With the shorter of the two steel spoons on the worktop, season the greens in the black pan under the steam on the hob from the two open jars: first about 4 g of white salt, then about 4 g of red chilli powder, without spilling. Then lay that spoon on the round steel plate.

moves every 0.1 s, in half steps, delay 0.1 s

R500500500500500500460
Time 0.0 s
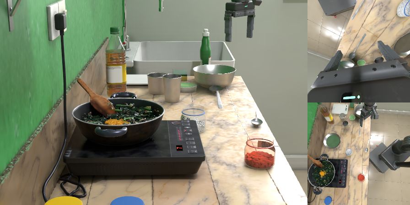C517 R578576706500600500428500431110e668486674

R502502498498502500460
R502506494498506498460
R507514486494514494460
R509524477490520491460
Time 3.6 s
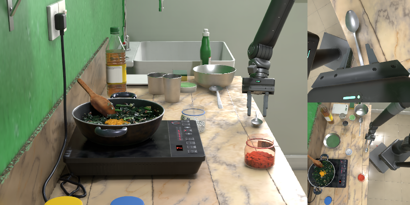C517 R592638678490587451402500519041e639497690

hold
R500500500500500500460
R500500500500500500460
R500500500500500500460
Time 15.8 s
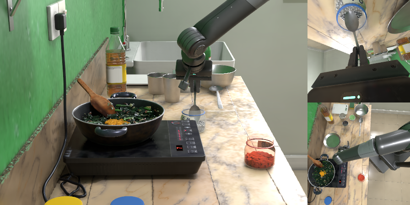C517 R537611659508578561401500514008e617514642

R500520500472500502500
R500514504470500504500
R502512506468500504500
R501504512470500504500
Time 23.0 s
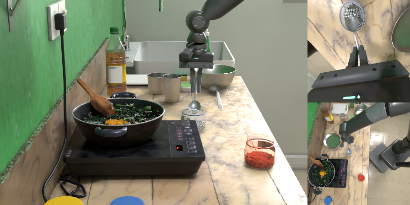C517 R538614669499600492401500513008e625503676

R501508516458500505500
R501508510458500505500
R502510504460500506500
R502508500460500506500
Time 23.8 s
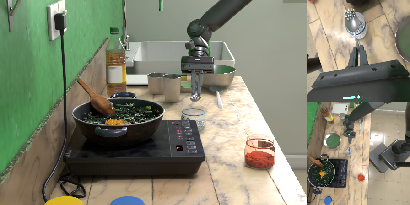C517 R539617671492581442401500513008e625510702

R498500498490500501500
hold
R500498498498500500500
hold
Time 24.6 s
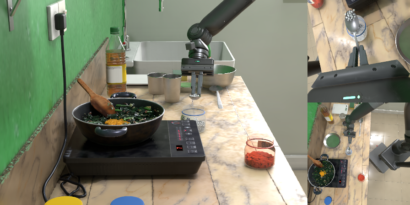C517 R538617670492576436401500513008e624513707

hold
R500496502504500500500
R500494504512500499500
R502486504522500497500
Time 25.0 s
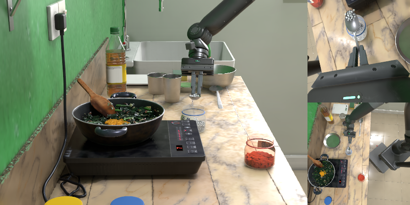C517 R538617671492578438401500513008e624512706

R502482502530500496500
R502478502534500496500
R500478502536500494500
R500476500536500494500
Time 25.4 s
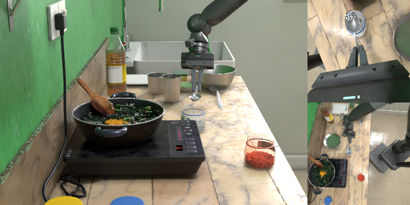C517 R539614671494589455401500513008e626507697

R500476498538500496500
R500476496538500496500
R498478494536500496500
R498480492536500494500
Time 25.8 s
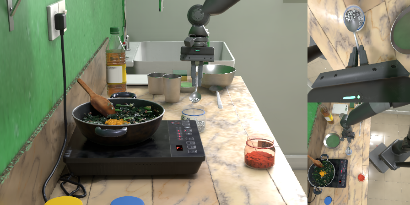C517 R539609671497598479401500514008e628503684

R499482490536500494500
R499484488534500496500
R499486488534500496500
R499486486534500496500
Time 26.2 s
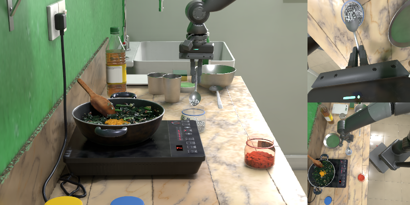C517 R538606669500600503401500514008e628501674

R497488484532500496500
R499490488524500497500
R500494492516500497500
R500496496508500498500
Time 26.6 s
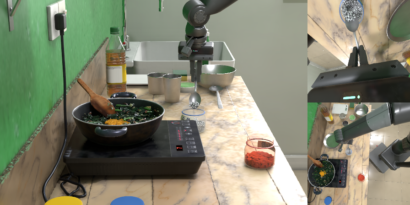C517 R538603666503597523401500514008e626502666

hold
hold
hold
hold
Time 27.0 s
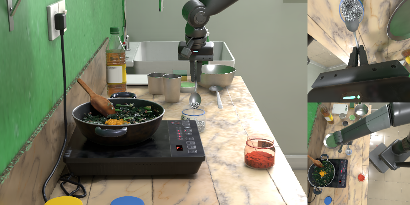C517 R538603666503597525401500514008e626503664

R500498500504500500500
R500496496508500498500
R498494492514500497500
R499494490516500497500
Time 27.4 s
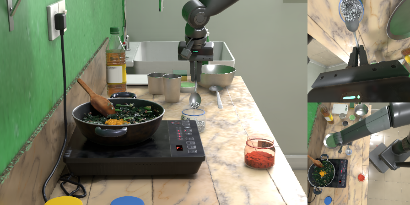C517 R538603666504596529401500514008e625503663

R498494492516500499500
R500496494512500499500
hold
R500498498
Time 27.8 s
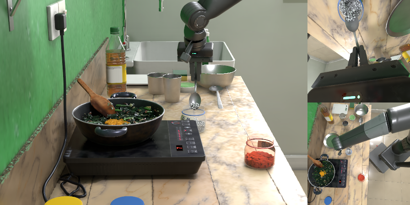C517 R538602664505592538401500514008e624504660

R500498500502500500500
R500498500
hold
hold
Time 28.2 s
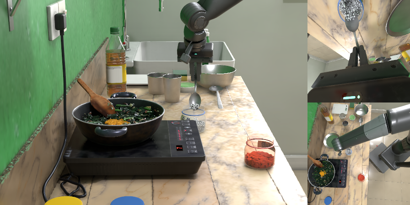C517 R538602664505592539401500514008e624504659

hold
hold
hold
hold
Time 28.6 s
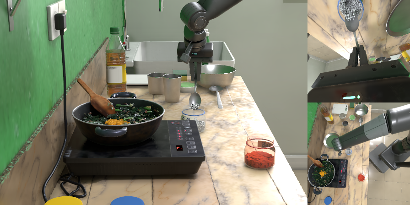C517 R538602664505592539401500514008e624504659

R498496496504500500500
R498494492510500499500
R499494488514500497500
R501494490516498497500
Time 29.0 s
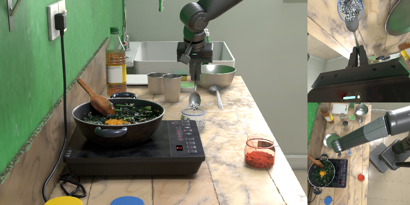C517 R537601663506590543401500514008e623505658

hold
R500498498504500500500
hold
hold
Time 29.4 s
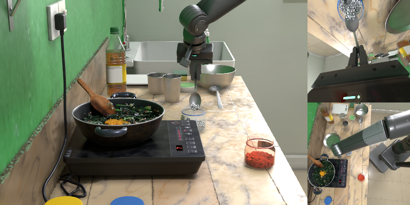C517 R537601662506588548401500513008e622506655

hold
hold
hold
hold
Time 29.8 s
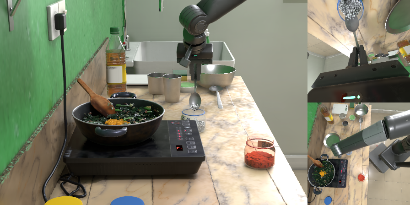C517 R537601662506588548401500513008e622506655

hold
hold
hold
R500500504496500500500
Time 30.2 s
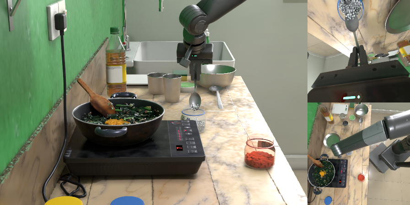C517 R537601662506588548401500513008e622506655

R502502508490500501500
R501506514480500503500
R503508518472500504500
R503512524464500504500
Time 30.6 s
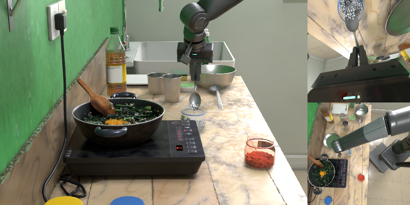C517 R537602664505592539401500513008e623505658

R503514522462500506500
R503518522460500506500
R503516518460500506500
R503518520458500505500
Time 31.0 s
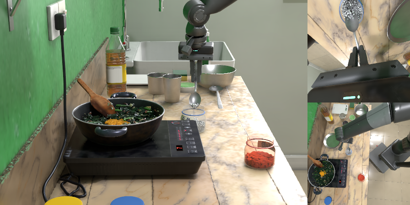C517 R538605668502599514401500513008e626502667

R503516516458500505500
R503516514460500506500
R502516508460500506500e502508566
R502518508460500506500
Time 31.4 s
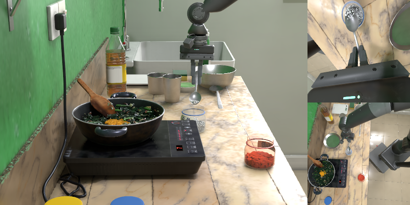C517 R539608671498599486401500513008e628502679

R502518506458500505500
R500516500458500503500
R496512498460500504500
R491496489466500504500
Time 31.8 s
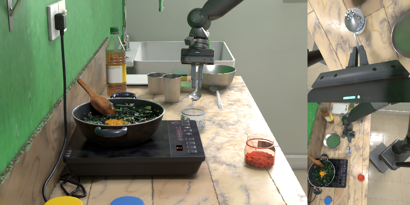C517 R539612672495591459401500514008e627505692

R485480481472500504500
R476460470480498503500
R468450462
R457446451496498500500
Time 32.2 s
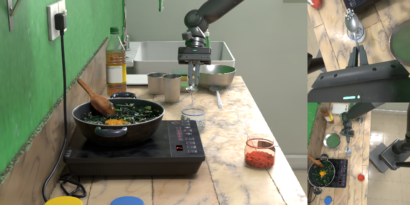C517 R535607668493582443401500513008e626508699

R449452443498498500500
R440464434498496500500
R432472426500496502500
R427486419500496500500
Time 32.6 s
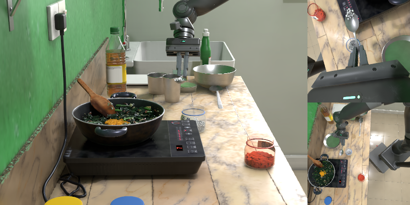C517 R524598656494582442401501511008e621510695

R423492415500496502500
R421498413502496502500
R421496415506496504500
R426494423513496509500
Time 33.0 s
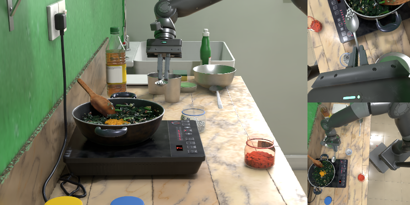C517 R509597639496582443400500508008e609519686

R434488432519496513500
R447484447527496518500
R456482459533494520500
R466480468535494522500
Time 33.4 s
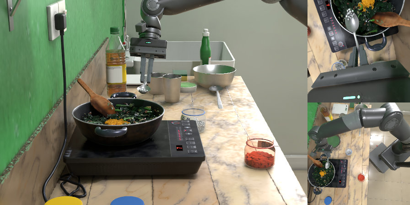C517 R496595626490589456401490503008e600527673

R468482470535492522500
R472480472535492522500
R474482470535490520500
R476480470533488520500
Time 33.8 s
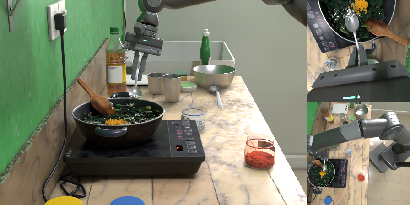C517 R490591620478595478403476494008e600528660

R478482471533488520500
R482480473535488520500
R488480471535486518500
R491478475535484516500
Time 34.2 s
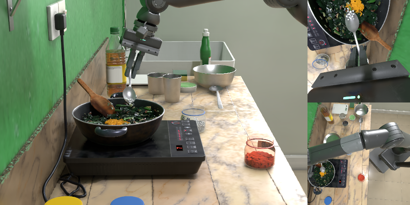C517 R486587614467594498408467479008e601529648

R493478478533484516500
R495480478535484514500
R497480476535484514500
R498482474535484514500
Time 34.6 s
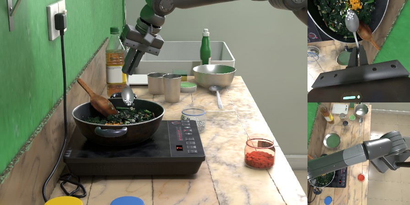C517 R484583610457589516415465460008e603530638

R498482474533482514500
R500486472533482512500
R500486472533480512500
R500488468533480512500
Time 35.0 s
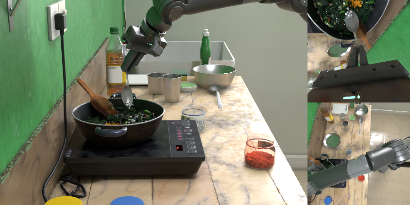C517 R484580604446579529424470442008e607530630

R500488468533480510500
R500492466533480510500
R500492468533480510500
R502496468534478508500
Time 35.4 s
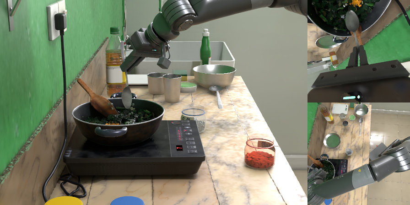C517 R484578598436567538436480426008e610531622

R502496468534478506500
R504500468532480506500
R504500470530482506500
R503500478522488503500
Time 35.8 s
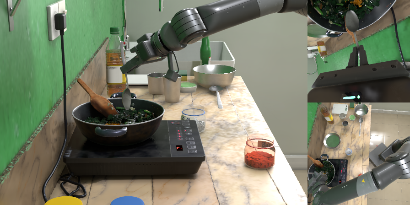C517 R484578591427555542448495415008e614532616

R501500488514492503500
hold
R500500498
R500500500500500500500
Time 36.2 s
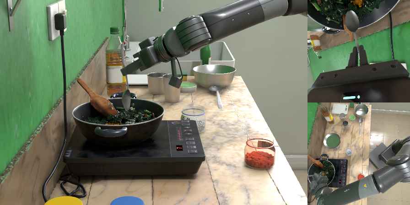C517 R485578589424550542452502412008e615533613

hold
hold
hold
hold
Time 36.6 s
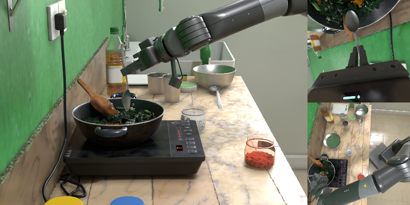C517 R485578589424550542452502412008e615533613

hold
R500496500
R502486502498500500500
R504474504496500500500
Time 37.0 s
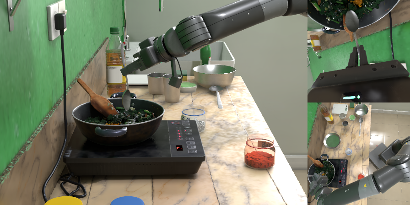C517 R485578589424550542452502412008e615533613

R516452507492504500500
R532438506488508497500
R560440506484516497500e531450520
R582460505484524495500
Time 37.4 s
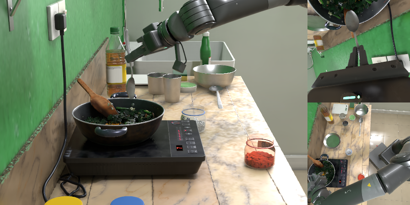C517 R489568590426553542449497414008e618528615

R602480502484530493500
R612494501486534493500
R614502501487536491500
R614506501487536489500
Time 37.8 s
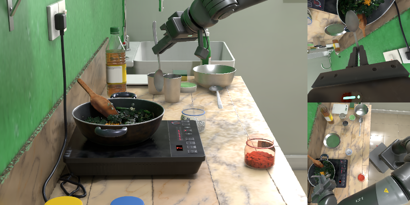C517 R509564590438561550433491427008e627518617

R614504501487536489500
R616506499489536487500
R614508501489536487500
R614512499489534485500
